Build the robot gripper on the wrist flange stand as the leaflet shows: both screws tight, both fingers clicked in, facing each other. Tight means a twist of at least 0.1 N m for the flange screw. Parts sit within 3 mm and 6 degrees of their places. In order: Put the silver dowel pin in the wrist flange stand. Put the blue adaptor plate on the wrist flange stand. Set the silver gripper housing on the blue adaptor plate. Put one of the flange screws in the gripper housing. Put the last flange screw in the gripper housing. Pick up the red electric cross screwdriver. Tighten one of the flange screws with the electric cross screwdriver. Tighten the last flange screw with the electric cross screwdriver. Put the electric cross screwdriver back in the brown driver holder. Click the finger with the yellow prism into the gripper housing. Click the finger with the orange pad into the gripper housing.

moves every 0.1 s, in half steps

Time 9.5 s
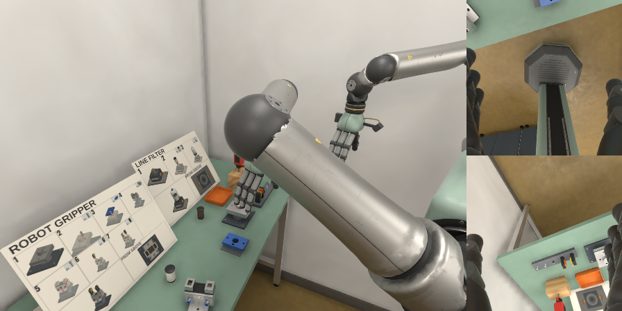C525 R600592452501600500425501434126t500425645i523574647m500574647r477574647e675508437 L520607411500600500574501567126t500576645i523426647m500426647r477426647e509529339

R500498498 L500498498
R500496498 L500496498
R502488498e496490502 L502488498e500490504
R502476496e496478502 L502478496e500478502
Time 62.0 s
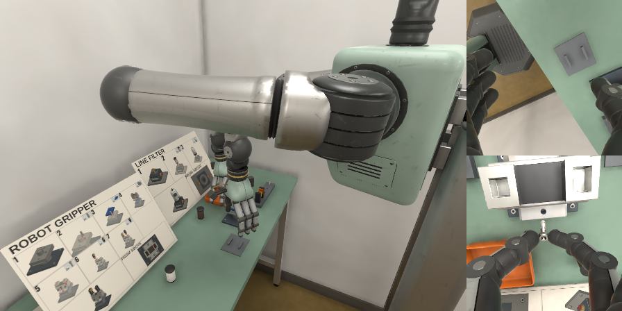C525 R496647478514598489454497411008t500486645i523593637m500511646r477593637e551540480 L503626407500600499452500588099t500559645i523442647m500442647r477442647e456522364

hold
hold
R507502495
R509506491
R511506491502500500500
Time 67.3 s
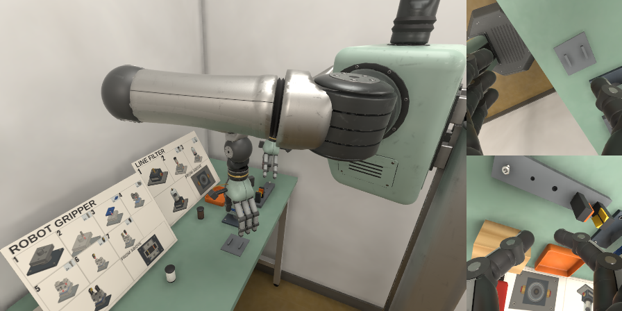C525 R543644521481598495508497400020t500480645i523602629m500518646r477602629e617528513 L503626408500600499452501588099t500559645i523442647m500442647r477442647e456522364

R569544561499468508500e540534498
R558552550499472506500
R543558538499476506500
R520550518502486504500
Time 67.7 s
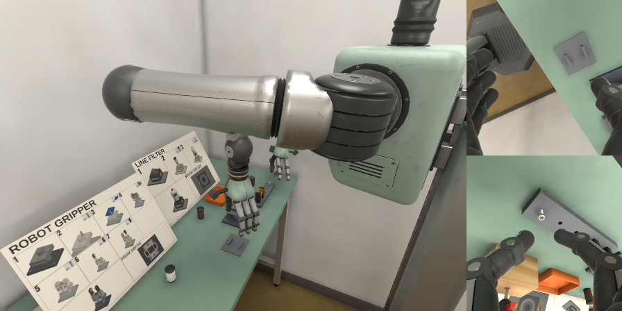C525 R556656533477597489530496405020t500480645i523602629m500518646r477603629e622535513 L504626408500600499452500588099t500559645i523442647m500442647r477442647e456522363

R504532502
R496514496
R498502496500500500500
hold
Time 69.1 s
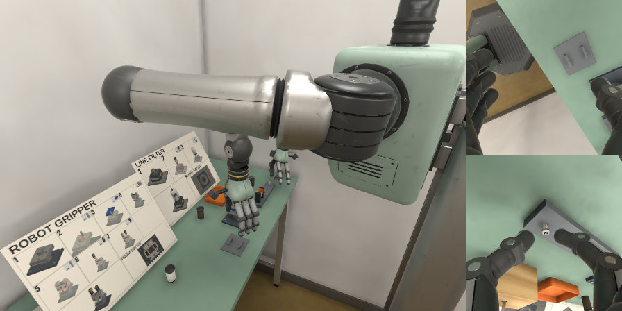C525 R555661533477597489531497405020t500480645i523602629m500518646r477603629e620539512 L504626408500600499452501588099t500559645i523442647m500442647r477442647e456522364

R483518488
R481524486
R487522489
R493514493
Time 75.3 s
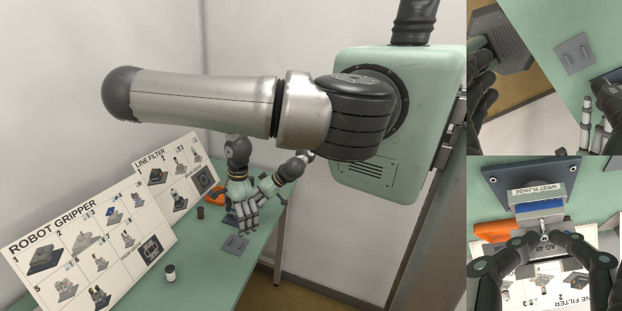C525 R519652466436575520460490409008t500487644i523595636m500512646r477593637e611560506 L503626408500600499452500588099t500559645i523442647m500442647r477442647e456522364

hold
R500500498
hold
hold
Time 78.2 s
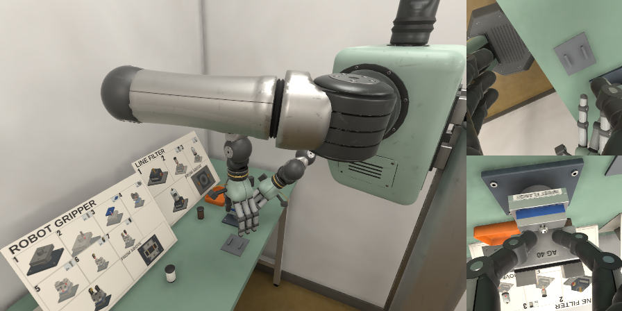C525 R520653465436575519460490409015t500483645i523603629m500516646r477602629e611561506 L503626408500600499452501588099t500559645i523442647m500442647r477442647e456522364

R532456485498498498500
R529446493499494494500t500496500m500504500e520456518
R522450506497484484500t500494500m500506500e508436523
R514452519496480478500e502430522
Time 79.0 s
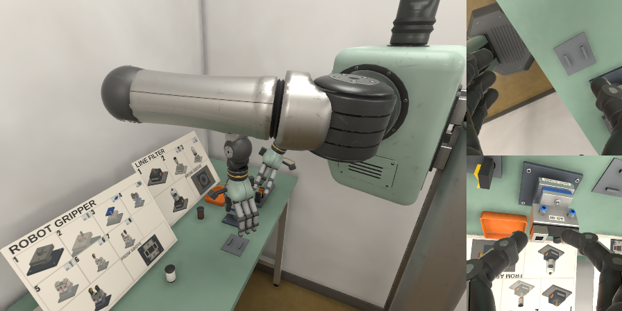C525 R529630474461592501490496401035t500473645i523603629m500525646r477602629e614535513 L503626408500600499452501588099t500559645i523442647m500442647r477442647e456522363

R503452558505458466500t500497500m500503500
R496456564507456472500t500495500m500505500
R490462567506454478500t500497500m500503500
R485468571506452482500t500494500m500506500e462462495
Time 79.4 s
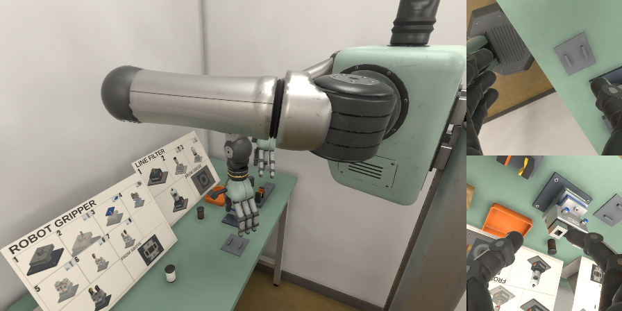C525 R528621489479598495523500403044t500468645i523603629m500531646r477602629e609524513 L503626408500600499452500588099t500559645i523442647m500442647r477442647e456522364

R483472571505452486500t500497500m500503500e462462495
R483474575505454488500t500494500m500505500
R483478575507454489500t500497500m500502500
R481478573507452491500t500494500m500505500
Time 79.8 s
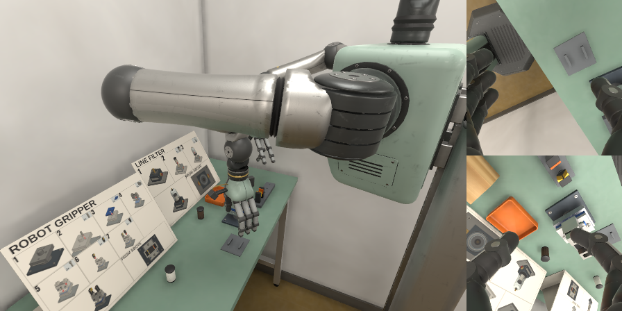C525 R524617505490599493556499417053t500464645i523603629m500535646r477602629e601517511 L503626408500600499452501588099t500559645i523442647m500442647r477442647e456522364

R479476574509452491500t500497500m500503500
R481478573509452491500t500494500m500505500
R481478573509454493500t500497500m500502500
R483482571509460495500t500495500m500505500
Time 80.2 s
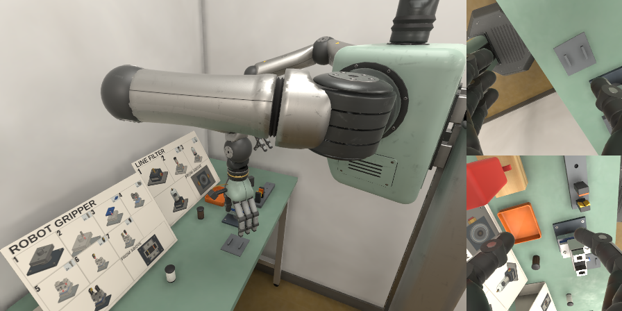C525 R520612522498600496581499441062t500459645i523603629m500539646r477602629e589512508 L503626408500600499452501588099t500559645i523442647m500442647r477442647e456522364

R481486573508468497500t500498500m500503500
R479494572506478499500t500495500m500505500
R479500570506486499500t500497500m500502500
R480504566t500495500m500505500
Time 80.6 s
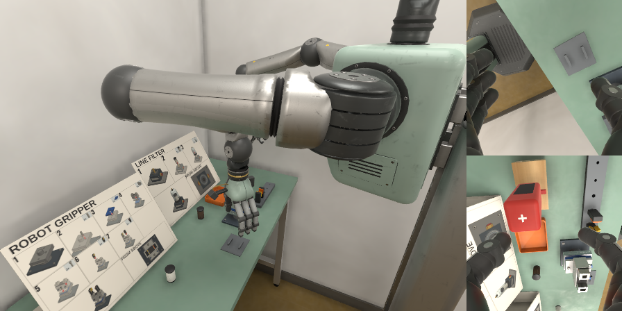C525 R515611536500600499589499454070t500456645i523603629m500543646r477602629e577513502 L503626408500600499452500588099t500559645i523442647m500442647r477442647e456522364

R485504551502498500500t500497500m500502500
R491504531t500495500m500505500
R497500516t500492500m500507500
Rt500490500m500510500
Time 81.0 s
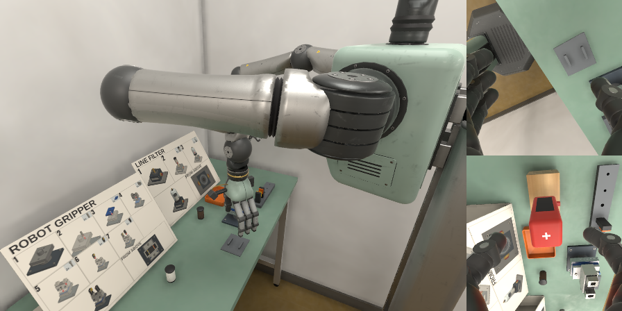C525 R512612545500600499589499455083t500449645i523603629m500550646r477602629e568518497 L503626408500600499452501588099t500559645i523442647m500442647r477442647e456522364

Rt500488500m500511500
Rt500489500m500511500
Rt500488500m500511500
Rt500490500m500511500
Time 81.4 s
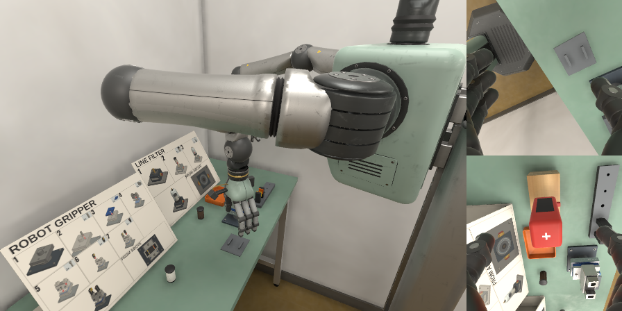C525 R512612545500600500589500455110t500436645i523603629m500564647r477602629e568518497 L503626408500600499452500588099t500559645i523442647m500442647r477442647e456522364

Rt500490500m500511500
R505498494t500491500m500508500
hold
Rt500496500
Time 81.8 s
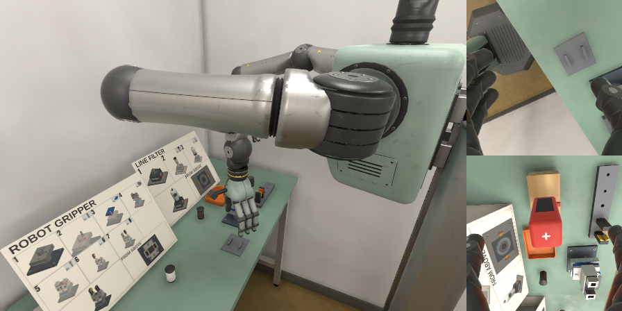C525 R512612545500600500589500455126t500426645i523603629m500574646r477602629e569518498 L503626408500600499452500588099t500559645i523442647m500442647r477442647e456522364

hold
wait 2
Ri500496503r500496503
Ri500487510r500487509
Ri500478514r500480513
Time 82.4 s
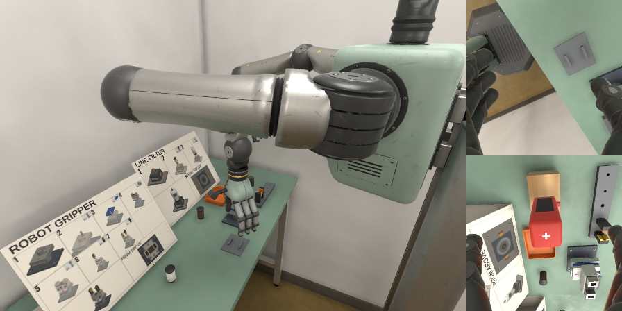C525 R512612545500600500589500455126t500424645i523598633m500574646r477597634e569518498 L503626408500600499452500588099t500559645i523442647m500442647r477442647e456522364

Ri500477514r500477513
Ri500483509
Ri500491504
hold
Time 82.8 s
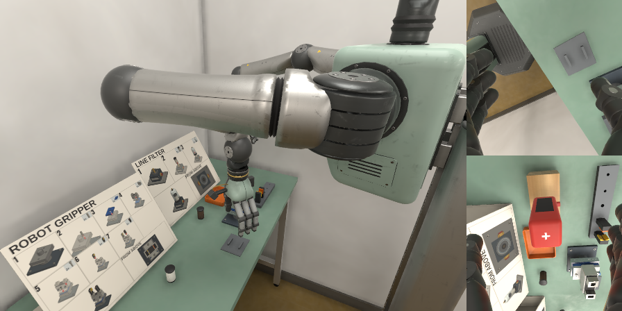C525 R512612545500600500589500455126t500425645i523575646m500574646r477575646e569518498 L503626408500600499452500588099t500559645i523442647m500442647r477442647e456522364

hold
R505500494t500501500i500498500m500499500r500498500
R503504492t500504502i500498501m500497501r500497501
R501512488t500501500i500499500m500498500r500499500
R499518484500502500500t500504500i500496500m500496500r500496500
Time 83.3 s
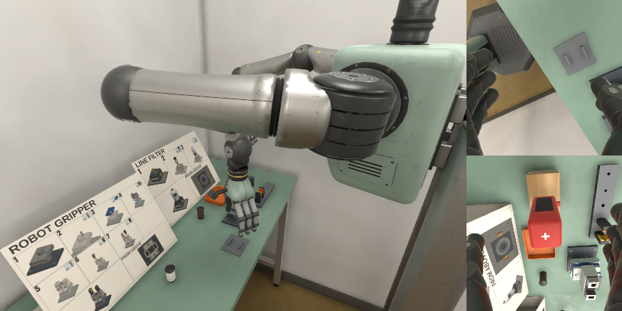C525 R512613544500600500589500455126t500427646i523572647m500572647r477572647e569518498 L503626408500600499452500588099t500559645i523442647m500442647r477442647e456522364

R499522484t500506499i500493500m500496500r500493500
R499524486t500509499i500491500m500495500
R499526488t500509499i500490499m500493500r500494500
R501526492t500508499i500491499m500491499r500493499
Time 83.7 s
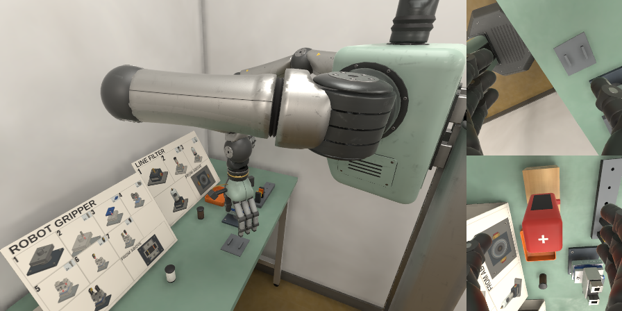C525 R511619542500600500589500454111t500436645i523561647m500565647r477565647e568521498 L503626408500600499452500588099t500559645i523442647m500442647r477442647e456522364

R503526494t500507500i500491500m500490500r500491500e487536491
R502526496t500506500i500496500m500490500r500490500e485540489
R504528496t500506500i500495500m500489500r500489500e485536489
R504526496t500507500i500494500m500490500r500489500e485530487
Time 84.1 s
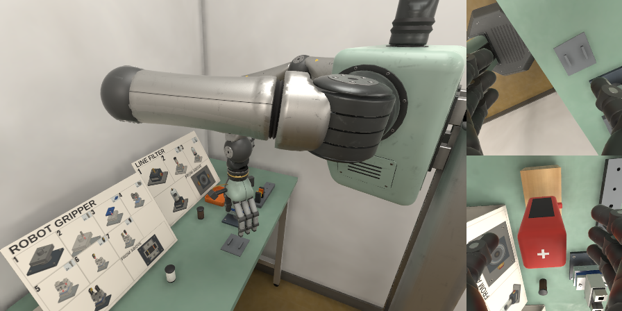C525 R511625541500600500589500454091t500443645i523554647m500552647r477552647e567528497 L503626408500600499452500588099t500559645i523442647m500442647r477442647e456522363

R505526494t500507500i500491500m500490500r500489500
R503526494t500508500i500490500m500495500r500495500
R505528494t500508500i500489500m500495500r500495500
R504520496t500509500i500490500m500495500r500495500
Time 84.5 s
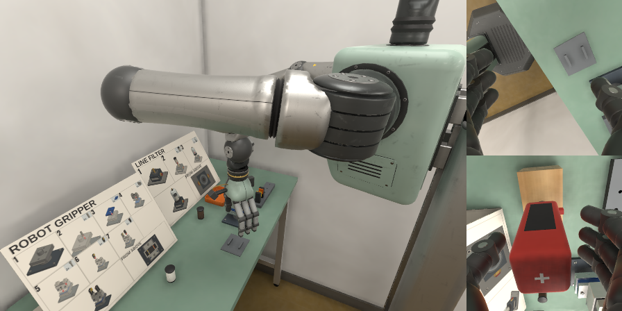C525 R511632541500600500589500454075t500451645i523542647m500543647r477543647e566532495 L503626408500600499452500588099t500559645i523442647m500442647r477442647e456522364

R504516496t500509500i500495500m500495500r500495500
R504510496t500509500i500496500m500495500r500495500
Rt500500499m500498500r500498500
Rt500507498i500494499m500493499r500493499
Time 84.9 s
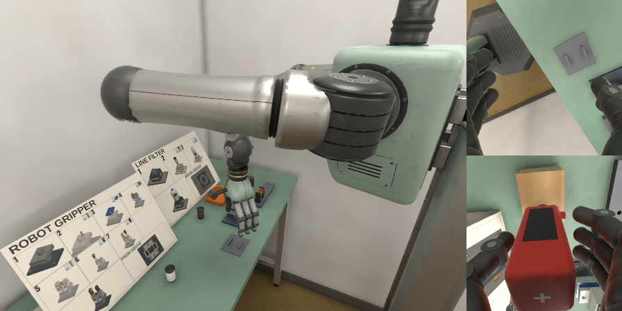C525 R511635541500600500589500454061t500459645i523537647m500538647r477538647e565534495 L503626408500600499452500588099t500559645i523442647m500442647r477442647e456522364

Rt500501500i500499500m500499500r500499500
Rt500505500i500499500m500497500r500497500
Rt500506500i500497500m500495500r500495500
Rt500509500i500493500m500491500r500491500
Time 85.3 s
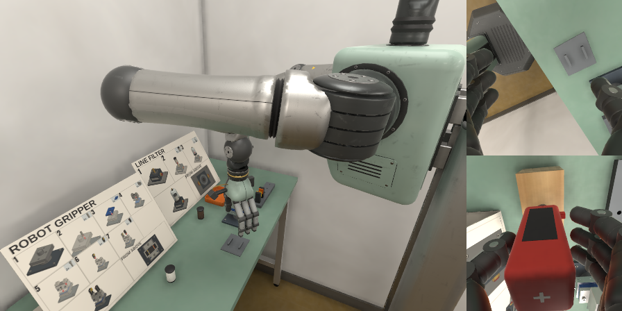C525 R511635541500600500589500454053t500463645i523533646m500534647r477534646e565534495 L503626408500600499452500588099t500559645i523442647m500442647r477442647e456522364

Rt500511500i500490500m500489500r500490500
Rt500511500i500490500m500490500r500490500
Rt500506499i500498500m500498500r500498500
Rt500513496i500496499m500494498r500496499
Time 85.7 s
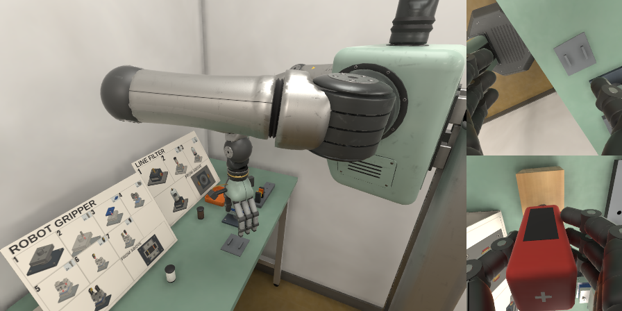C525 R511634541500600500589500454038t500470645i523525647m500526647r477525647e565534495 L503626408500600499452500588099t500559645i523442647m500442647r477442647e456522364

Rt500522492i500491497m500489496r500492497
Rt500522492i500490497m500487496r500490497
Rt500524491i500487496m500484495r500488496
Rm500484496r500488497
hold
Ri500488497
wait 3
R507494495
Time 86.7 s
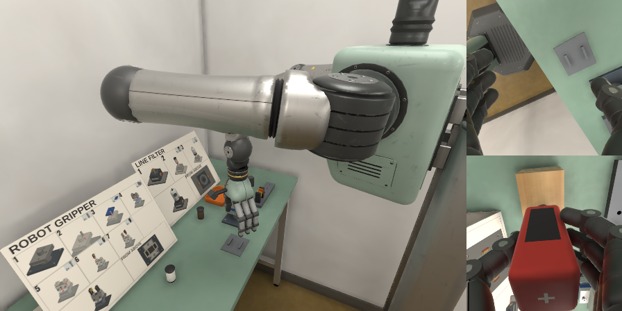C525 R511635541500600500589500454036t500472644i523524646m500526647r477524646e565534495 L503626408500600499452501588099t500559645i523442647m500442647r477442647e456522364

hold
hold
hold
R505484494
R505468494
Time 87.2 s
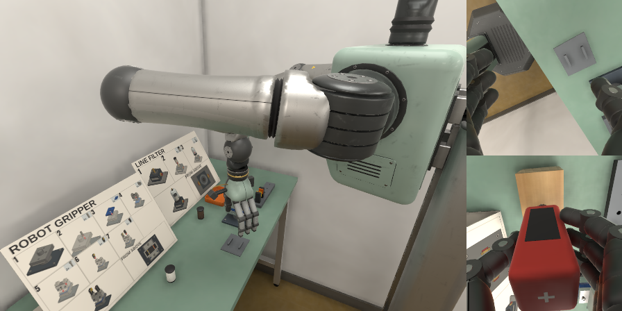C525 R511634541500600500589499454036t500472644i523524646m500526647r477523646e566534495 L503626408500600499452501588099t500559645i523442647m500442647r477442647e456522364

R504444496
R504422496
R507414493
R505416490
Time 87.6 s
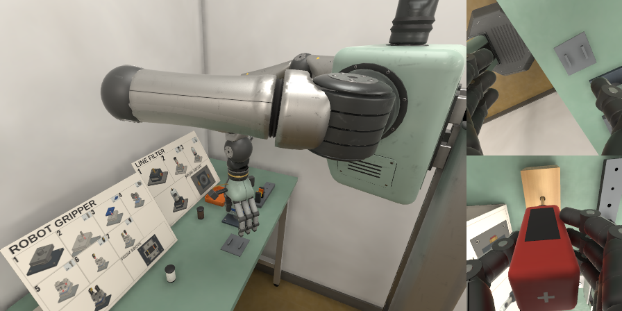C525 R512620541500600500589500454036t500472644i523524646m500526647r477523646e569524499 L504626408500600499452500588099t500559645i523442647m500442647r477442647e456522364

R498420476
R494428453
R491454427
R491480407
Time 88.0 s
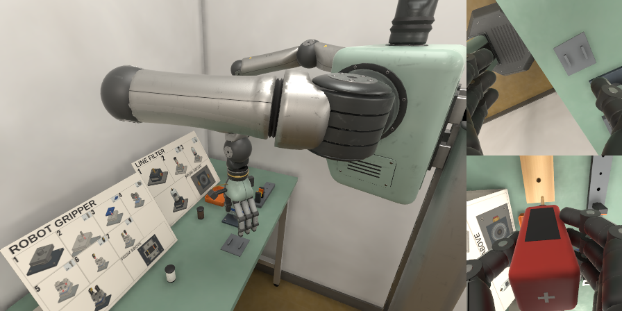C525 R510607532500600500589500454036t500472644i523524646m500526647r477523646e575513501 L503626408500600499452501588099t500559645i523442647m500442647r477442647e456522364

R487492396
R485494396e496488496
R485496398e489484491
R487498400e483488488
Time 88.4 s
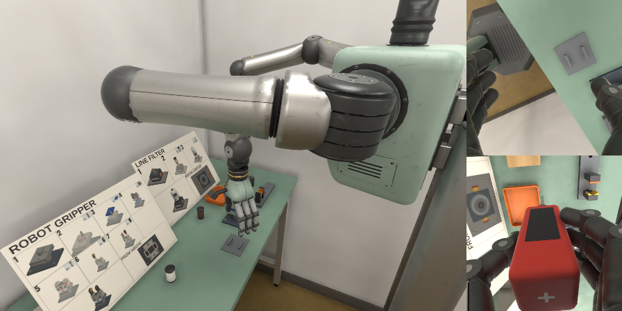C525 R507606511500600500589500454036t500472644i523524646m500526647r477523646e577510501 L503626408500600499452501588099t500559645i523442647m500442647r477442647e456522364

R485498396
R487496398
R487496400
R487500404e464488475
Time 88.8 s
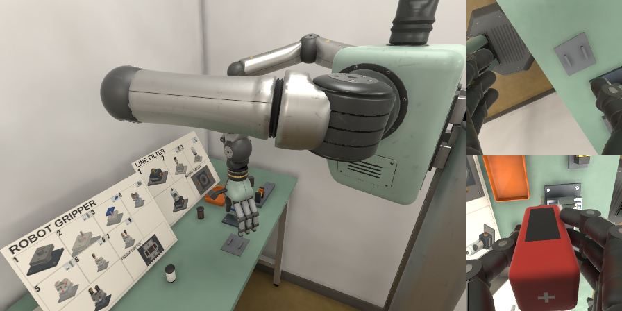C525 R504606489500600500589500454036t500472644i523524646m500526647r477523646e572510499 L503626408500600499452501588099t500559645i523442647m500442647r477442647e456522364

R488512415e462490472
R492522431e468508479
R498526460e481518490
R501522486e488516495
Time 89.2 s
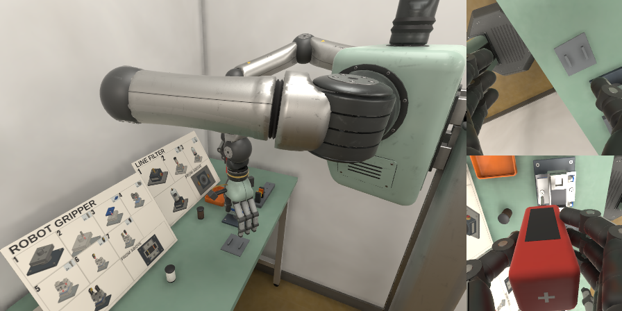C525 R502611474501600500589500454036t500472644i523524646m500526647r477523646e566510494 L503626407500600499452500588099t500559645i523442647m500442647r477442647e456522364

R502512500
hold
hold
hold
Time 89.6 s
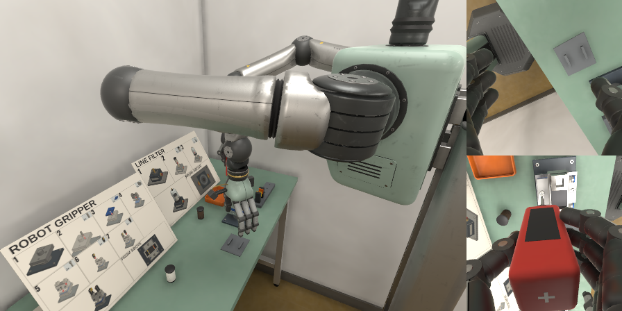C525 R502613474501600500589500454036t500472644i523524646m500526647r477523646e566511494 L503626408500600499452501588099t500559645i523442647m500442647r477442647e456522364

hold
hold
hold
R502498502
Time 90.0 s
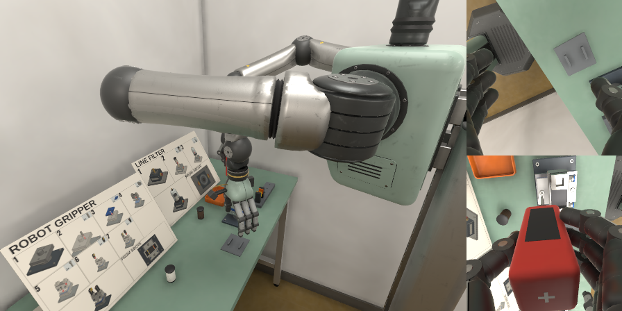C525 R501613474500600500589500454036t500472644i523524646m500526647r477523646e566511494 L503626408500600499452500588099t500559645i523442647m500442647r477442647e456522363

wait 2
R502496498
hold
R502498500
R502502502498500500500
R502506502
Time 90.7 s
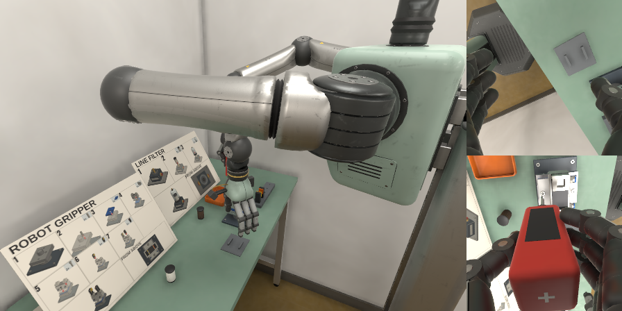C525 R501614475501600499589499454036t500472644i523524646m500526647r477523646e566512494 L503626407500600499452500588099t500559645i523442647m500442647r477442647e456522363

R502506504498500498500
R502504502
hold
hold
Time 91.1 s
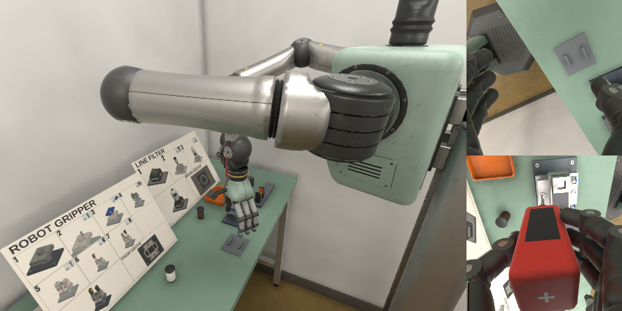C525 R501615475502600498589498454036t500472644i523524646m500526647r477523646e565513494 L503626408500600499452501588099t500559645i523442647m500442647r477442647e456522364

hold
R504498498
R502504498
R502508498
R502508500
